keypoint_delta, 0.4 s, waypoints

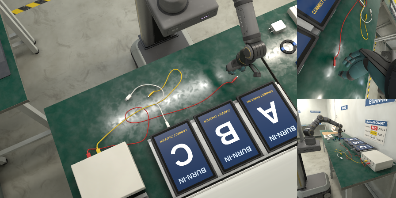R 306 1222 551, 43 89 13, -90 43 5, 22, tips 13 22 104, 20 57 105, 5 57 105. Base. Camera 2081, -6 94 33, 100 7 0

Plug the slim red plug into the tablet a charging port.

R515505504485512467481505501t500500500i500500500m500500500
